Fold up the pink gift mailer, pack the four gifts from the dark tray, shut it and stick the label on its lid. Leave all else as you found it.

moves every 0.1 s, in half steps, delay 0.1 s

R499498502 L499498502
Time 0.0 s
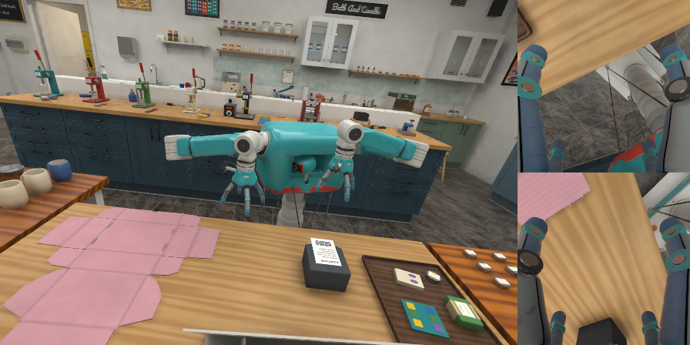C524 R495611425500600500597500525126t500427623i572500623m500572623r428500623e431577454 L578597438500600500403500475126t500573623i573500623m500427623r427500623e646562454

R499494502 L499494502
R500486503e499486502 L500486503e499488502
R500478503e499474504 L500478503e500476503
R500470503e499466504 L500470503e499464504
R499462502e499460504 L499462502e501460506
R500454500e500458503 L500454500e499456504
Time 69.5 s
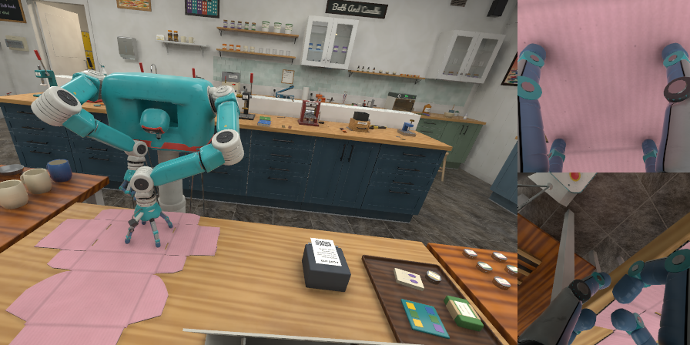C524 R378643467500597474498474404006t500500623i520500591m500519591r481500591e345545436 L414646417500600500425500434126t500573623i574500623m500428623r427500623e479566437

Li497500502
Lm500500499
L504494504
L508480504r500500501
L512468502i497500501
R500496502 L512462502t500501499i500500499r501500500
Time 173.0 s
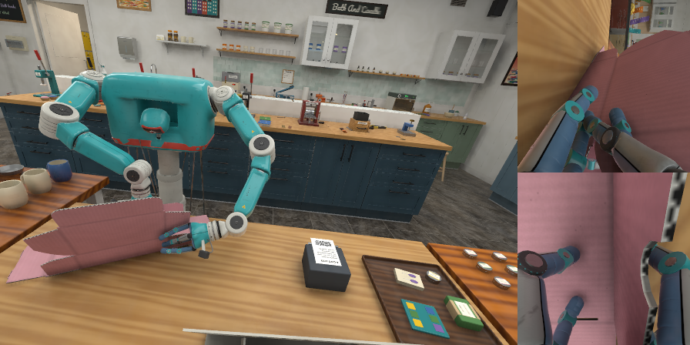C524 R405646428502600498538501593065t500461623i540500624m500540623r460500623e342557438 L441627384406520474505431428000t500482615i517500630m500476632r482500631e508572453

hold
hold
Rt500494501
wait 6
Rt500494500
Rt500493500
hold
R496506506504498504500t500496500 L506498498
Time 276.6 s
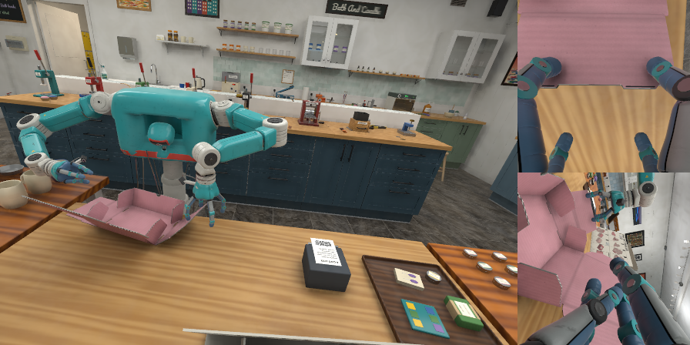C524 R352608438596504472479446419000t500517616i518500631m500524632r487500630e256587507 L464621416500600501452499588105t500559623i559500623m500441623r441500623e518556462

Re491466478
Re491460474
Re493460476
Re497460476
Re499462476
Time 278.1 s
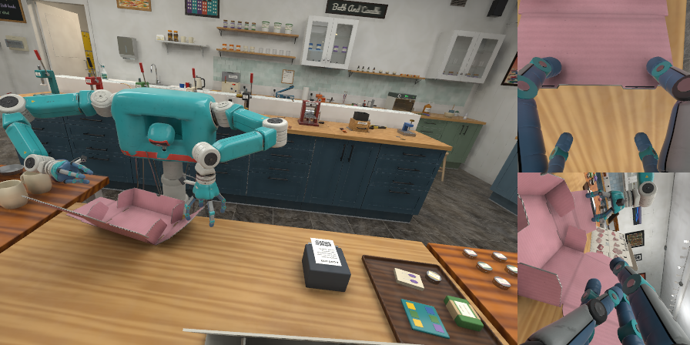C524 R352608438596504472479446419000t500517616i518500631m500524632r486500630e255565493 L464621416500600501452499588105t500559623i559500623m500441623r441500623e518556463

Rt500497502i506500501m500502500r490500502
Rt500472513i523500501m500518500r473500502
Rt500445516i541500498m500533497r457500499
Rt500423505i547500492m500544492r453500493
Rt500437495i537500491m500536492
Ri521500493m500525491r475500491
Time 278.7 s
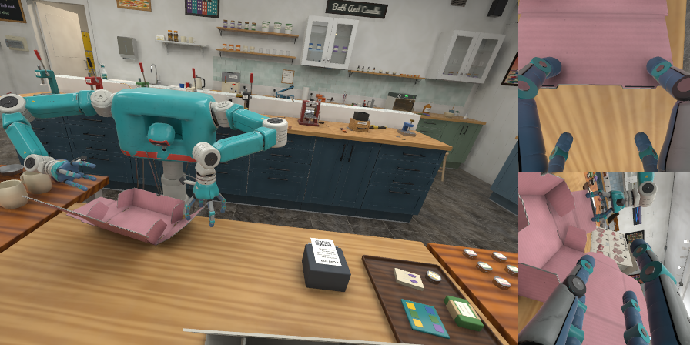C524 R352608438596504472479446419089t500452631i558500629m500555630r446500631e255565493 L464621416500600501452499588105t500559623i559500623m500441623r441500623e519556463

Rt500485494
Rr492500497
Rt500498499
R512496496498500498500 L506490496
R526496487498502494500 L512482492
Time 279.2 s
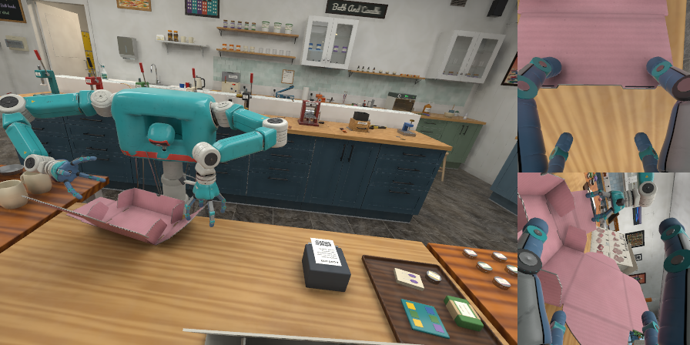C524 R352608438596503472478445419126t500428623i572500624m500573623r427500623e255566492 L464621416500600501452499588105t500559623i559500623m500441623r441500623e519556463

R532498481498502492500 L518478488
R534498481498502494500 L522478487
R536498481498502494500 L518484492
R536498481498502492500 L512490496
R536498481498502492500 L506496498
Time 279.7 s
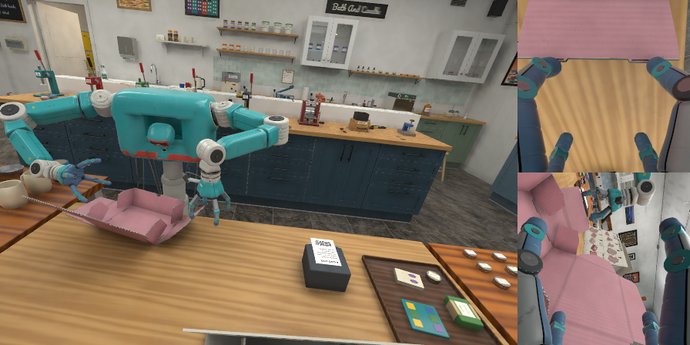C524 R361608433596497471474445420126t500427623i572500624m500573623r427500623e260575486 L469617413500600501452499588105t500559623i559500623m500441623r441500623e520554464

R536496481498502494500 L506498498
R536496481498502494500 L502502502
R534496481498502494500 L494506506e498496498
R524504489 L488508506
R510512500500502498500 L486506504
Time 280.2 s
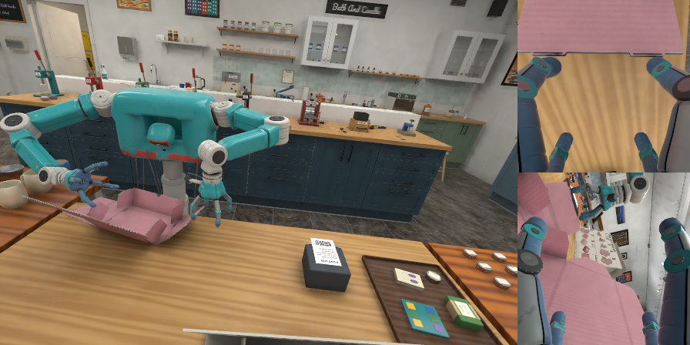C524 R370608427595490470469446422126t500427623i572500624m500573623r427500623e266583481 L469618413500600501452499588105t500559623i559500623m500441623r441500623e519554463

R502518508 L486508506
R502518510 L488508506
R502512512 L492504504
R504504516 Li501500500
R506498520
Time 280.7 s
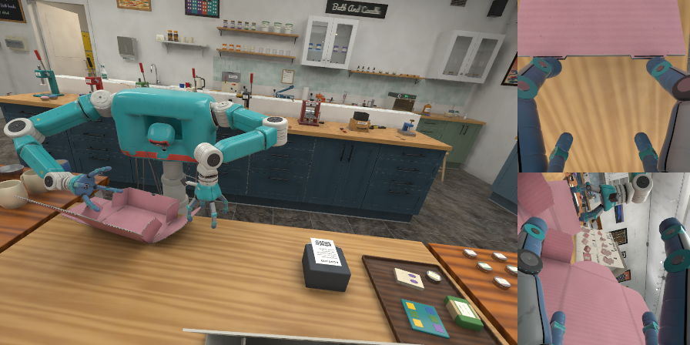C524 R371613429594490469468446422126t500427623i572500624m500573623r427500623e267587483 L466620414500600501452499588105t500559623i559500623m500441623r441500623e518555462

R506496520
R504498518
R504500518
R506500518
R506500520
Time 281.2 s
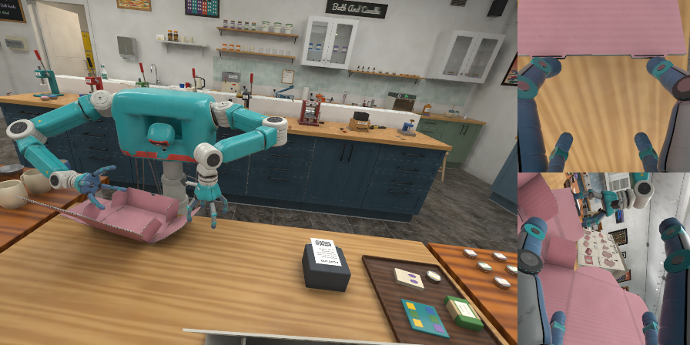C524 R373613434594490469468446422126t500427623i572500624m500573623r427500623e266589486 L466620414500600501452499588105t500559623i559500623m500441623r441500623e518555462

R504502520
R504502516
R504502516
R504502516
R502500512
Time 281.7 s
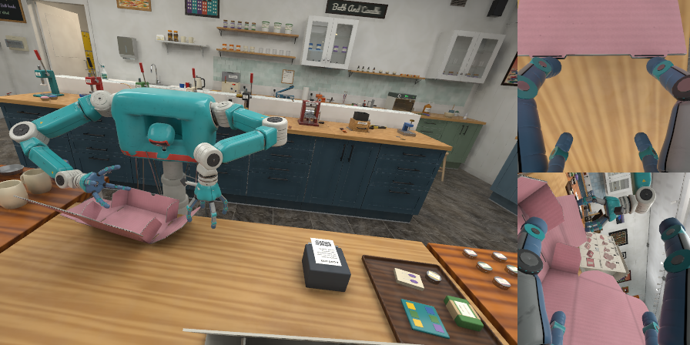C524 R374614438594490469468446422126t500427623i572500624m500573623r427500623e266591488 L466620414500600501452499588105t500559623i559500623m500441623r441500623e518555462

hold
R500498502
hold
hold
R494488500500498500500 L510498500
R486476500502498500500 L520498496
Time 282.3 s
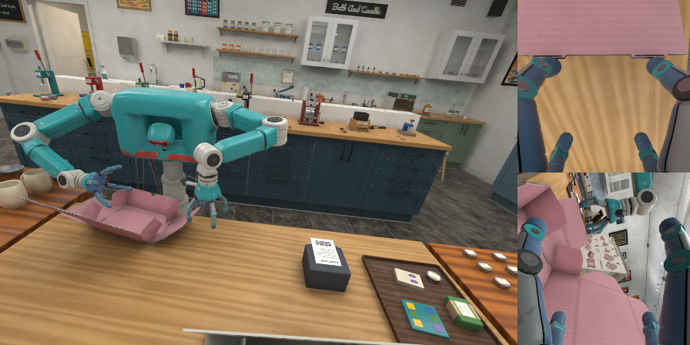C524 R374614439595490469469446422126t500427623i572500624m500573623r427500623e265590488 L467621414500600501452499588105t500559623i559500623m500441623r441500623e519555463

R484470500502498498500 L526498495498498500500
R484468502502498498500 L526498495
R484468502504498500500 L518498498500498500500
R484470500 L506500500
R486480486 L500502500
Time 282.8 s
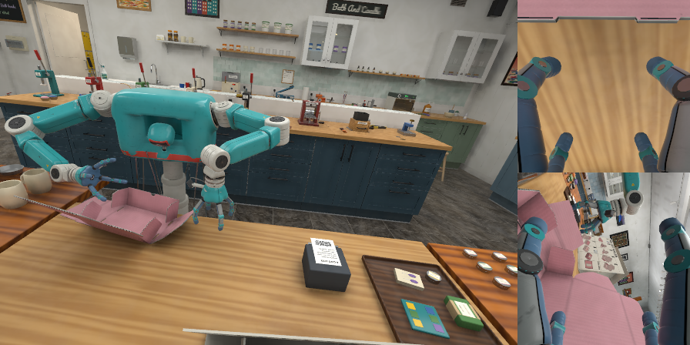C524 R369607439595490470470449420126t500427623i572500624m500573623r427500623e262583489 L472621412500600500451500587105t500559623i559500623m500441623r441500623e521555464

R487490468 L500504500
R487498458 L500504500
R487498456 L500504502
R487498456
R489498458
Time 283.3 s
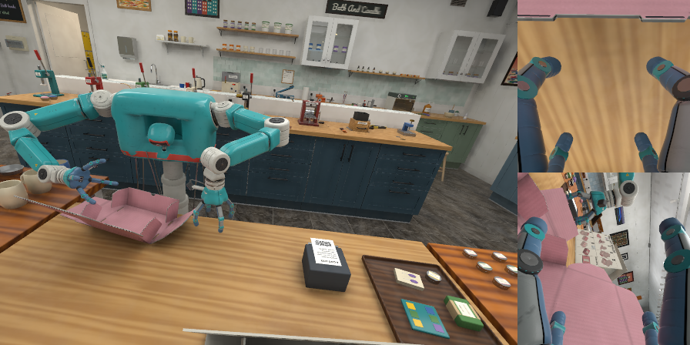C524 R366606428595490470470449420126t500427623i572500624m500573623r427500623e263579483 L472623412500600500451500587105t500559623i559500623m500441623r441500623e520556464

R493506474
R498514492
R500518502
R500518506
R500518504
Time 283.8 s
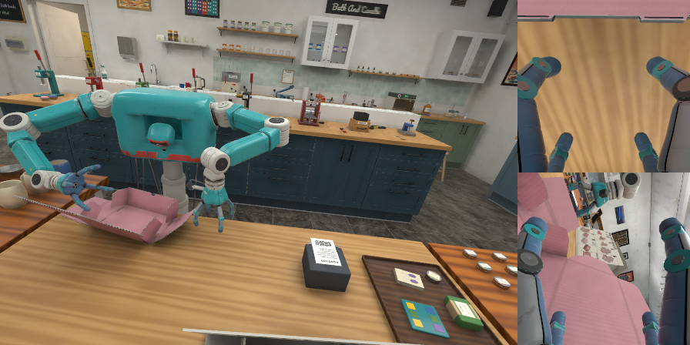C524 R365611425595490470470449420126t500427623i572500624m500573623r427500623e265581481 L472623412500600500451500587105t500559623i559500623m500441623r441500623e520556464

R500518504
R502510514e502504502
R505500522
R507494526
R507494528
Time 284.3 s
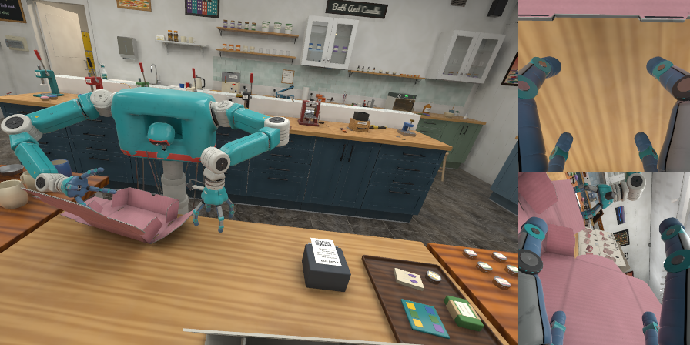C524 R366613429595490470470448420126t500427623i572500624m500573623r428500623e265582483 L472623412500600500451500587105t500559623i559500623m500441623r441500623e520556464

R507494526
R507496524
R507498524
R507498522r499500499
R507500522
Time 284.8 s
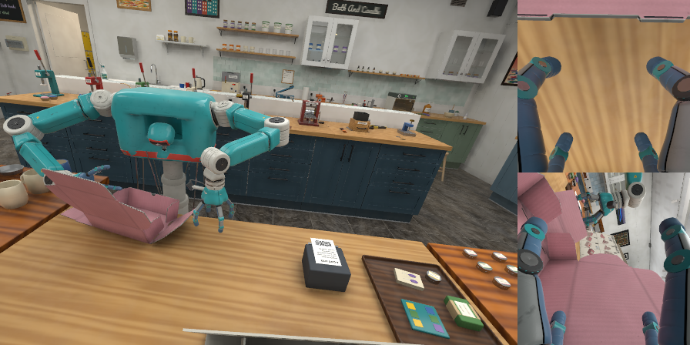C524 R368613435595490470470448420126t500427623i572500624m500573623r428500623e264584486 L472623412500600500451500587105t500559623i559500623m500441623r441500623e520556464

R506502520
R506504520
R504504518
R502502514
hold
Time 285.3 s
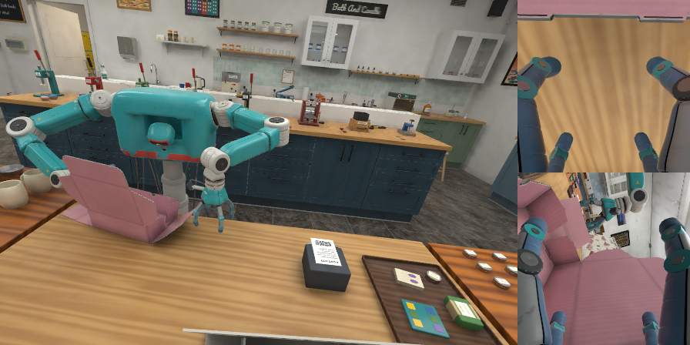C524 R369615439595490470470448420126t500427623i572500624m500573623r428500623e263586488 L472623412500600500451500587105t500559623i559500623m500441623r441500623e520556464

hold
R500498504498500500500 L496502502
R502500506494500500500m500499500 L492506504
R502500506492500502500 L492506504
R502500506492500502500 L492506502
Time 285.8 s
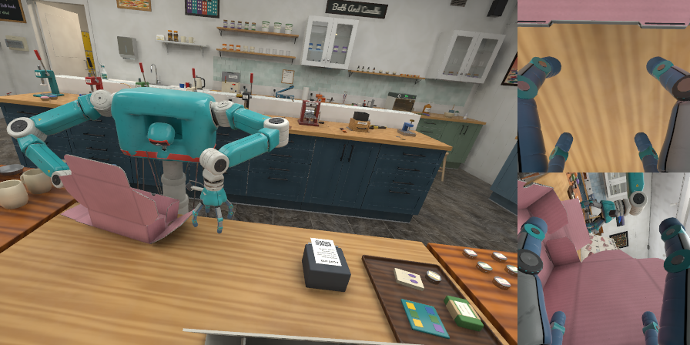C524 R369615440595490471470445422126t500427623i572500624m500572623r428500623e263587489 L470624413500600500451500587105t500559623i559500623m500441623r441500623e520556464

R500502508492500502500r499500500 L492506504
R500502506492500502500t500501500i499500500m500498500r501500500 L492506504
R502500506492500502500t500505501i493500502m500492502r507500502 L492506504
R502500504494500500500t500509503i487500504m500486504r514500504 L494508504
R502498504496500500500t500511503i484500504m500483504r517500504 L496504502
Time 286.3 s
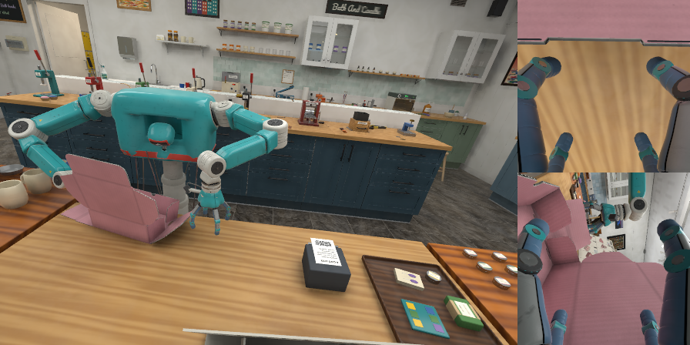C524 R370616442595490472471439426120t500432624i566500625m500565625r434500625e264588490 L468627413500600500451500587105t500559623i559500623m500441623r441500623e519558463

R500498502496500502500t500498499i504500498m500504499r496500498
R502498502494500502500m500510497
Rt500497497i507500496m500507496r493500496 L500496502
R500504500496500500500t500502499i501500498m500501498
R498508498t500506499i497500499m500497499r500500498
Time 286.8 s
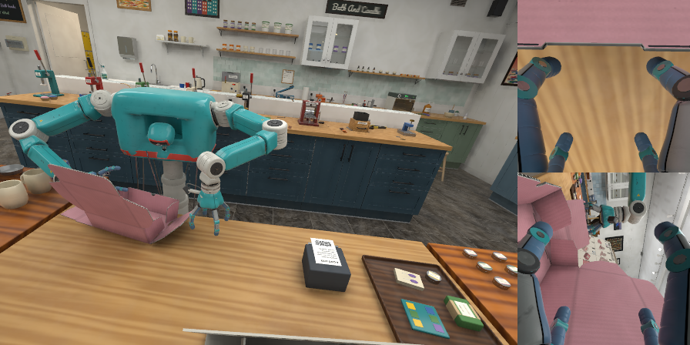C524 R370616442595489472472436429118t500434624i567500624m500566623r438500625e264589490 L468627414500600500451500587105t500559623i559500623m500441623r441500623e519558463

R498508498498500500500t500506500i496500500m500496500r501500499
R500508498496500502500i492500500m500495500r502500499
R500506498i496500500m500495500r504500500
R500506500496500500500t500503499i493500500m500492500r507500500
R500508500496500500500t500503500i495500501m500494501r505500501
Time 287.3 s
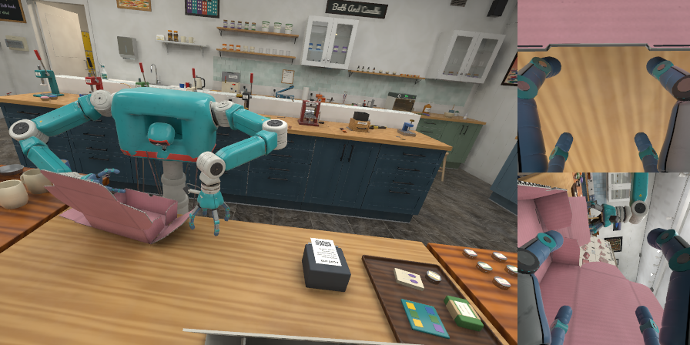C524 R370618441596489472473434430101t500444624i559500623m500559623r441500623e264589489 L468627413500600500451500587105t500559623i559500623m500441623r441500623e519558463

R500508500494500502500t500509500i479500500m500480500r520500500
R502506500t500518499i466500496m500467496r534500496
R502506500496500500500t500521497i463500493m500464493r537500493
R500504500494500500500t500523494i469500490m500469490r531500490
R498502502t500494500i514500502m500514502r485500502
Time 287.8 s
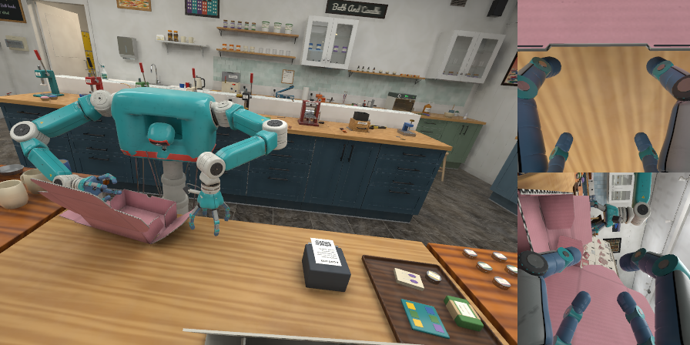C524 R370620440596489473473431433038t500469621i520500618m500520618r480500618e265591489 L468627413500600500451500587105t500559623i559500623m500441623r441500623e519558463

R500500502
R500498500498500500500t500484503i524500505
Rt500490501
R500498502t500493500
Rt500494500
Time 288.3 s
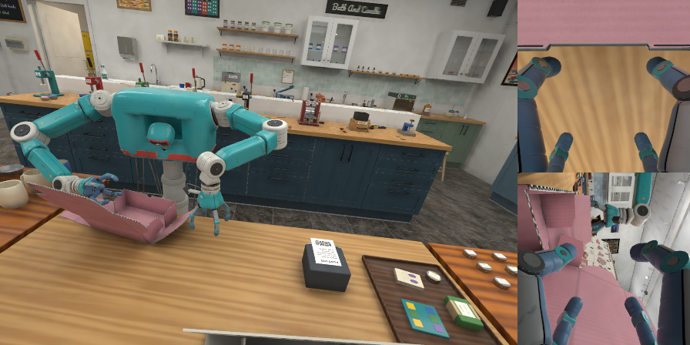C524 R370620440596489473473430434073t500456623i543500623m500542623r457500623e265591489 L468627413500600500451500587105t500559623i559500623m500441623r441500623e519558463

hold
hold
Rt500497500
R500496502
R500488502t500498499
R500478502
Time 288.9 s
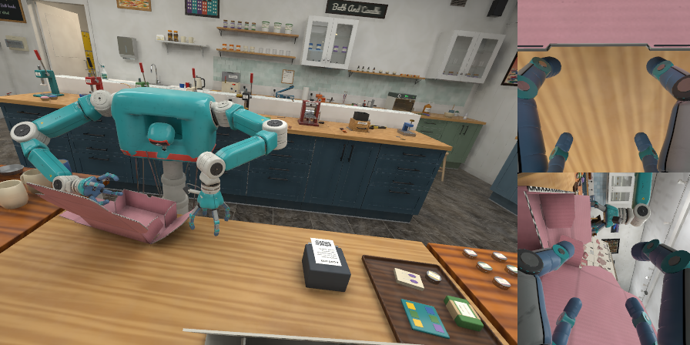C524 R370620440596489473474430434076t500454623i543500623m500543623r457500623e265590489 L468627413500600500451500587105t500559623i559500623m500441623r441500623e519558463

R500474502500500500500t500501500
R500472500502500500500t500498500i505500500m500505500r495500500
R498470498508498500500
R494468498512498498500t500497500i506500500m500506500r494500500
R494466498516498498500t500495500i507500500m500507500r493500500
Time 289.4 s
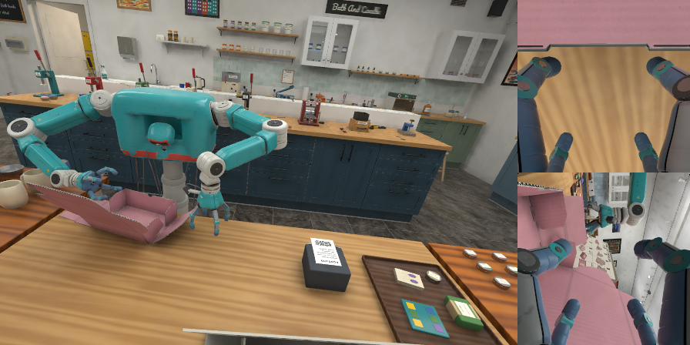C524 R370613440596490473474433430082t500452623i547500623m500547623r452500623e263586489 L468627413500600500451500587105t500559623i559500623m500441623r441500623e519558463

R494468496516498498500t500496500i505500500m500505500r495500500
R490478486512498498500t500493500i507500500m500507500r493500500
R485486476508500498500t500496500i504500500m500504500r496500500
R483490472506500498500t500493500i507500500m500507500r493500500
R485492474508500498500t500497500i503500500m500503500r497500500
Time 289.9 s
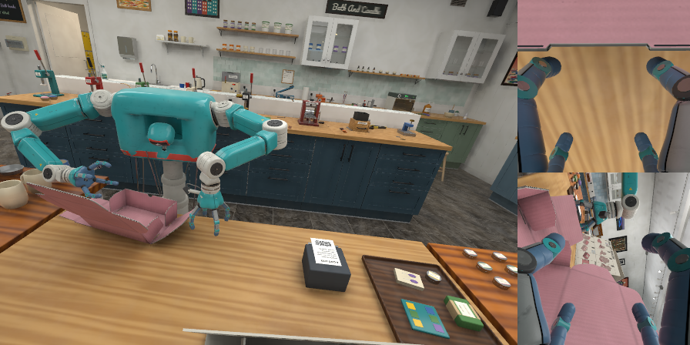C524 R366608435596491473473442423098t500444623i556500623m500555623r444500624e262579486 L468627413500600500451500587105t500559623i559500623m500441623r441500623e519558463

R485492476508500498500t500493500i507500500m500507500r493500500
R483492476508500498500t500498500i503500500m500503500r497500500
R483494474508500498500t500493500i508500500m500508500r493500500
R485492474506500498500
R494494486
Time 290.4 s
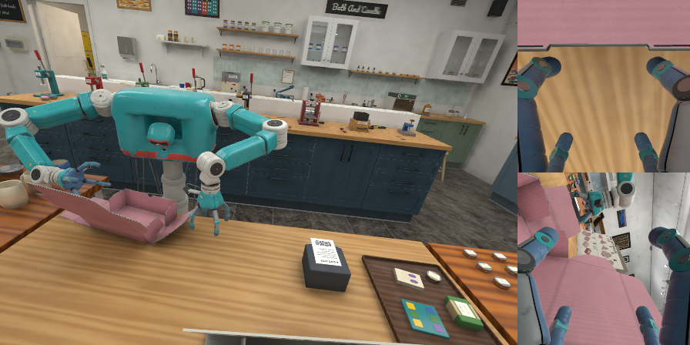C524 R362607428596491473472448419116t500435623i565500624m500564623r436500624e263576483 L468627413500600500451500587105t500559623i559500623m500441623r441500623e519558463

hold
R500496502
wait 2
R500498502
R498504504
R496510504
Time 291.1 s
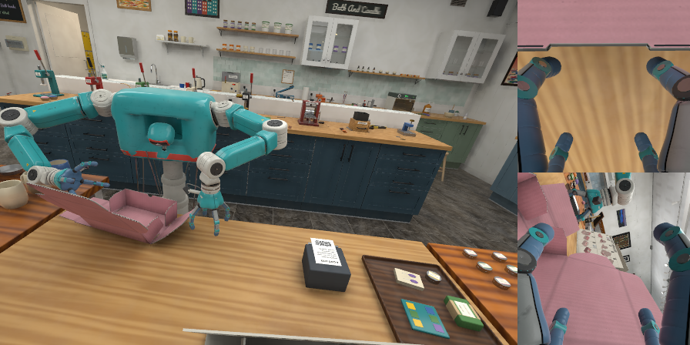C524 R362607427596491473472449419119t500434623i566500623m500566623r434500624e263576483 L468627413500600500451500587105t500559623i559500623m500441623r441500623e519558463

R496512504
R496512504
R496510506
R498510506
R500508506
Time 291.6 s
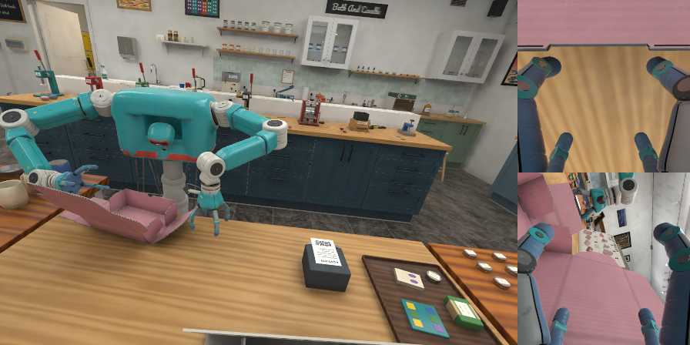C524 R361611428596491473472449419119t500434623i566500623m500566623r434500624e263578484 L468627413500600500451500587105t500559623i559500623m500441623r441500623e519558463

R502508506
R502508504
R502508504
R504504510r499500499
R506502514498500502500
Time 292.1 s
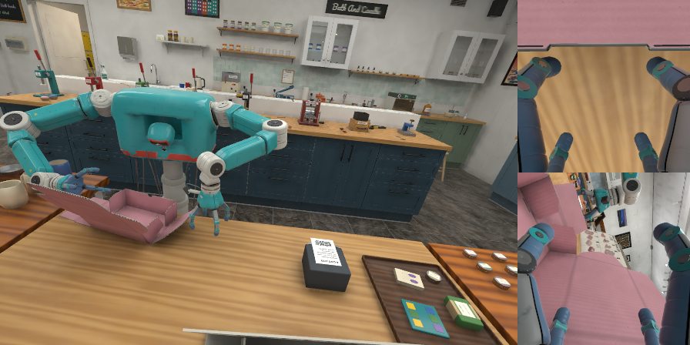C524 R361614429596491473472448419119t500434623i566500623m500566623r437500625e263580484 L468627413500600500451500587105t500559623i559500623m500441623r441500623e519558463

R506500516r495500498
R506500516498500500500r494500498
R506500516498500500500r493500498
R508500516
R506500516498500502500r493500498
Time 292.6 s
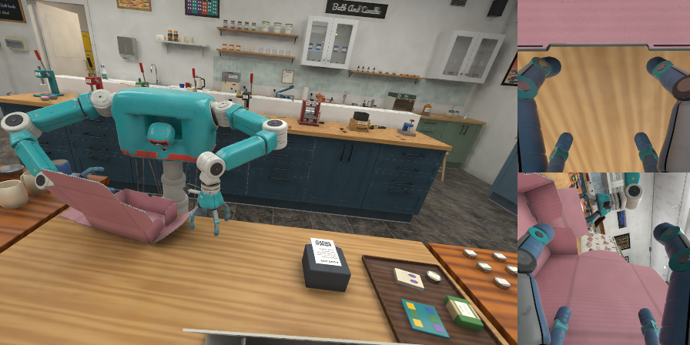C524 R363614433596491473473446421119t500434623i566500623m500566623r437500624e263581486 L468627413500600500451500587105t500559623i559500623m500441623r441500623e519558463

R506502516496500502500r493500498
R506502516496500500500
R506502516496500500500r494500498
R506502516
R506502516496500502500r495500498
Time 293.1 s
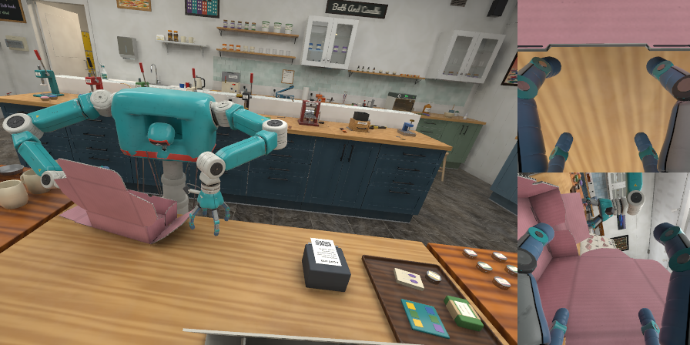C524 R365615437596491473473442423119t500434623i566500623m500566623r433500623e263583487 L468627413500600500451500587105t500559623i559500623m500441623r441500623e519558463

R506504514496500502500
R504504512496500500500
R504504512496500500500r497500498
R506502510496500502500
R506502510496500502500
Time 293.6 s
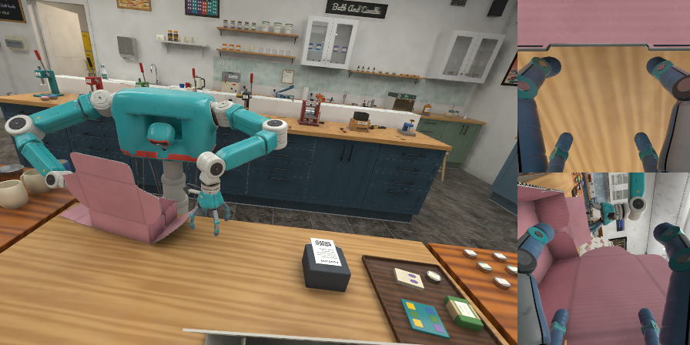C524 R366616440596491474474438426119t500434623i566500623m500566623r433500623e263585489 L468627413500600500451500587105t500559623i559500623m500441623r441500623e519558463

R504504510496500500500
R502504508496500500500r497500499
R500504506496500502500
R500504504496500502500r497500500
R500504504496500502500
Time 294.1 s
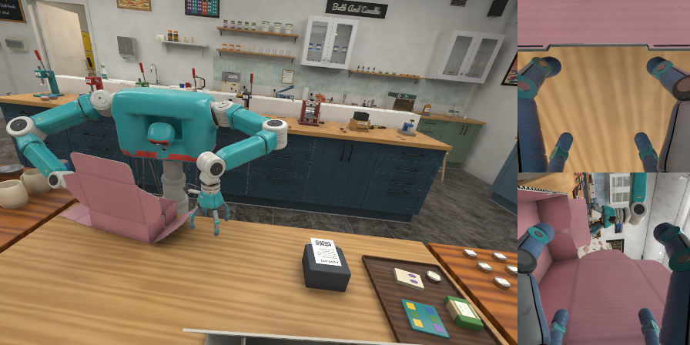C524 R367617441596491474475434429119t500434623i566500623m500566623r434500623e263586489 L468627413500600500451500587105t500559623i559500623m500441623r441500623e519558463

R500504504496500502500
R502504504
R502504502498502500500
Rr498500499
Rt500497499
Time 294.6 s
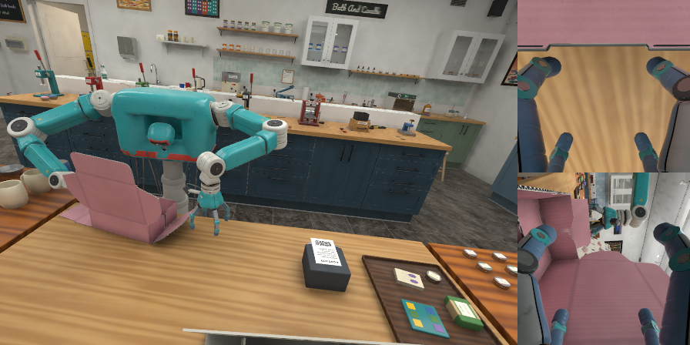C524 R368617442596491474475431432116t500437624i566500623m500566623r433500623e263587490 L468627413500600500451500587105t500559623i559500623m500441623r441500623e519558463

Rt500496499r498500499
Li501500500m500499500r499500500
R498504502t500495499 L496496504
Rt500495498 L490494508500498500500t500502500i502500500m500498500r498500500
Rt500495498 L490492508i501500500
Rt500494498 L490492508500498500500t500501500
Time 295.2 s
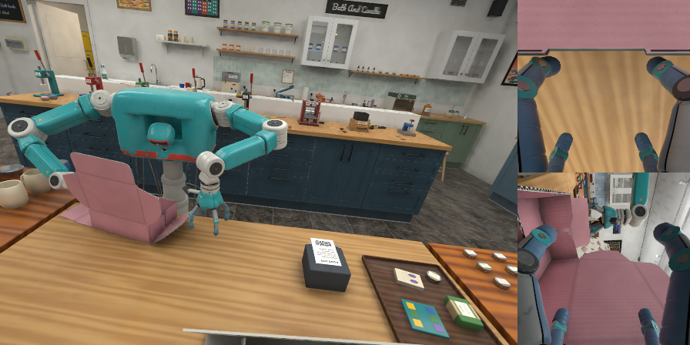C524 R368617442596491474475431432116t500436624i566500623m500566623r434500623e263587490 L467627414500600500450500587107t500560623i560500623m500440623r440500623e519558463

R500506502 L486488508
Rt500493498 L480482506
L478478507
Rt500492498 L478476507
L476478509
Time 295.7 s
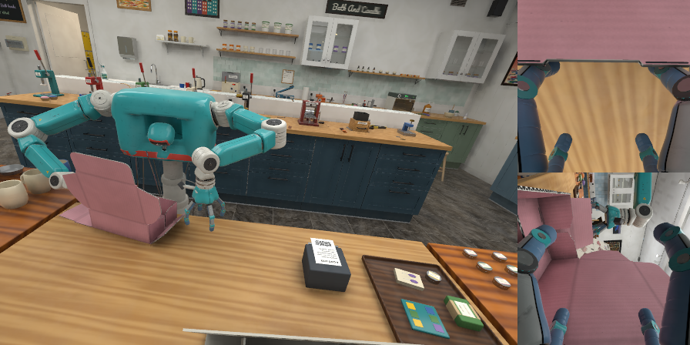C524 R368617441596490474475431432117t500436624i566500623m500566623r434500623e263587490 L462624416500600500450500586108t500561623i560500623m500439623r440500623e517557461

Rt500492497 L472482509
L472484509
Rt500492497r496500499 L472482509
Rt500491497 L470482511
L466484511
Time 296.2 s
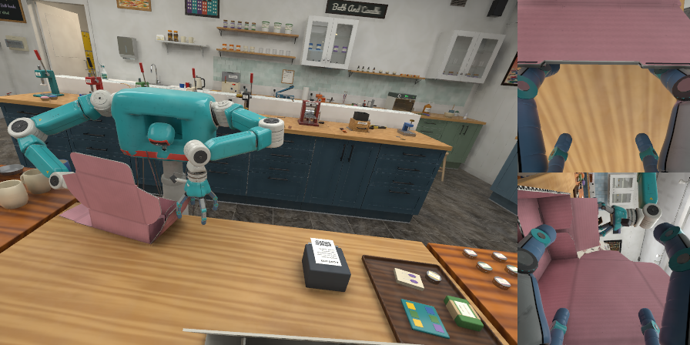C524 R368617441596490474475431432117t500435624i566500623m500566623r434500623e263587490 L455619418500600500450500586108t500561623i561500623m500439623r440500623e514555459

R498506502500500502500 L464484509
Rt500491496r497500498 L464484509
L464486509
Rt500491496 L466488509
L466490509
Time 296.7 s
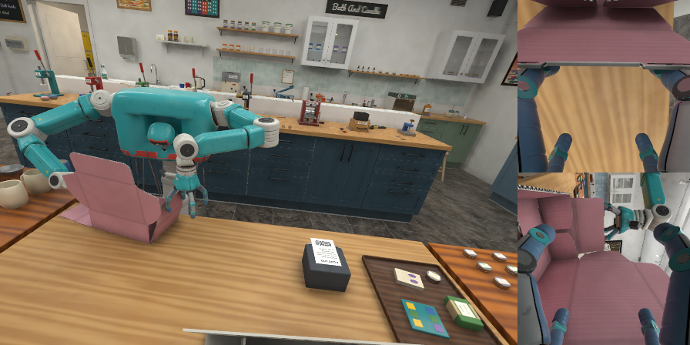C524 R368617441596491474475431432118t500435623i566500623m500566623r434500623e263587489 L446616421500600500450500586108t500561623i561500623m500439623r440500623e508555455

Rt500490497 L466490509
Rr496500499 L466490509
L466492509
L466492511i501500500
Rr496500499 L468492511
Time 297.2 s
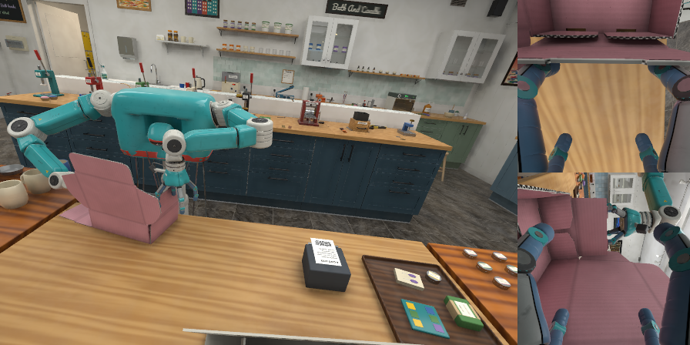C524 R368617441596491475475431432119t500434623i566500623m500566623r434500623e263587489 L436615423500600500449500586108t500561623i560500623m500439623r440500623e502555451

L468496509
L470502509t500501500
L470504507
Rr497500499 L470504507t500502500
L474506507
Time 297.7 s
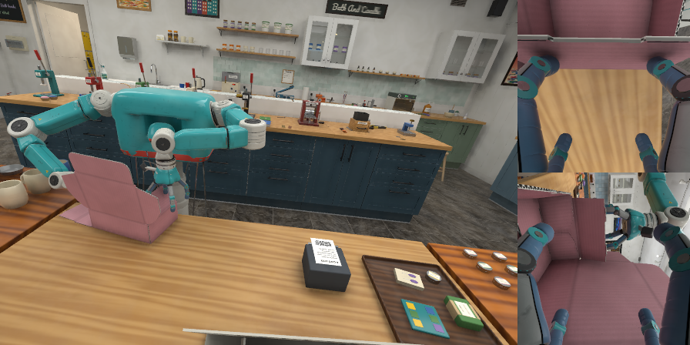C524 R368617441596491475475431432119t500434623i566500623m500566623r433500623e263587489 L428615425500600500450500586107t500559623i561500623m500439623r440500623e496556448

L476510507t500503500
L478512509
L478512509
Rr498500499 L486506504
Lt500503499
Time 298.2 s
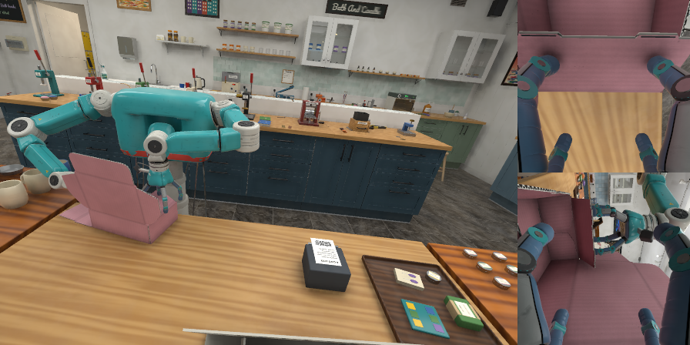C524 R368617441596491474475431432119t500434623i566500623m500566623r433500623e263587489 L422619426500600500450499586108t500560624i561500623m500439623r440500623e491558447

L500498502
hold
L500500502
Rt500492498 L494508502t500501500
L488518504
L486522504
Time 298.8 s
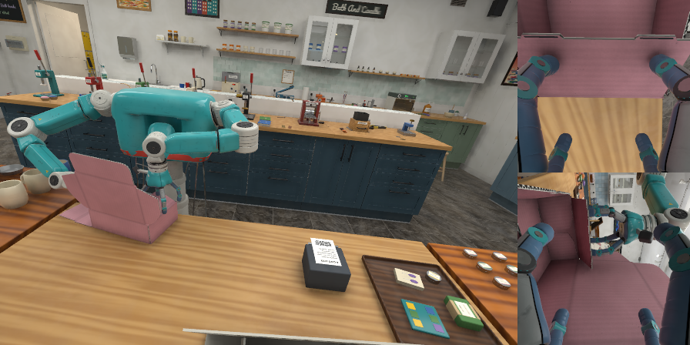C524 R368617441596491474475431432119t500433623i566500623m500566623r434500623e263587489 L421620427500600500449499586110t500562623i561500623m500439623r440500623e490560446

Rr497500500 L486524504t500498500i499500500
Rt500493497 L488526504t500491501i490500501m500510501r510500501
L492526502t500485501i480500501m500520501r520500501
Rt500493497 L494528502t500478500i469500498m500531498r531500498
L496528502t500480498i470500496m500528496r528500496
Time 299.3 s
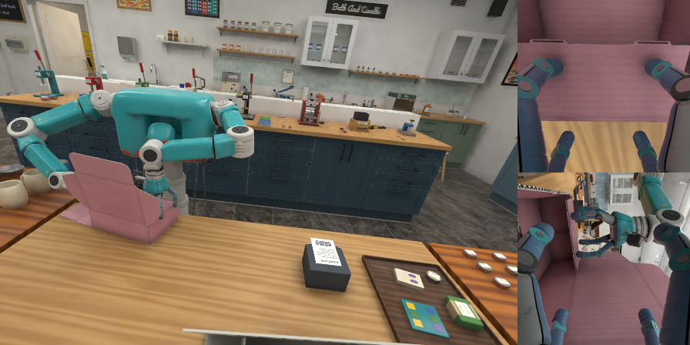C524 R368617441596491474475431432119t500434624i566500623m500566623r433500624e263587489 L418628427499600500449500586086t500552624i550500624m500452624r452500624e488564446

Rr499500499 L498524504t500505499i508500499m500490499r491500499
Rt500493497 L496520504t500509500i516500500m500486500r487500499
L494520502i521500501m500482500r484500500
L498518498t500499500i510500500m500497499r497500499
L502516500m500503500r503500500
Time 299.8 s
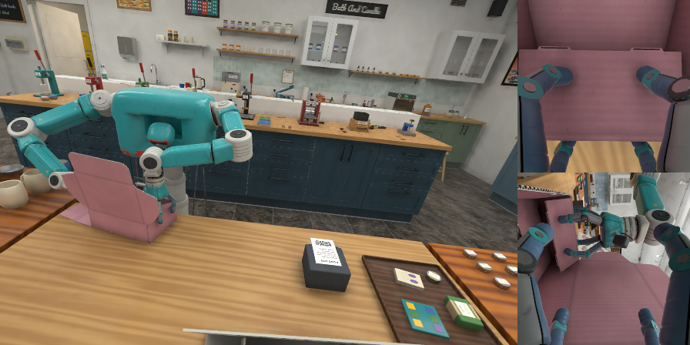C524 R368617441596491474475431432119t500434623i566500623m500566623r434500624e263587490 L418634427499600500450500586087t500549623i552500623m500449623r449500623e487568446

L506512500t500496500i498500500m500504500
L506512500t500496500i495500500m500505500r506500500
Rr497500498 L506512498i495500500m500505500
L504508498t500497500i494500500
Li494500500
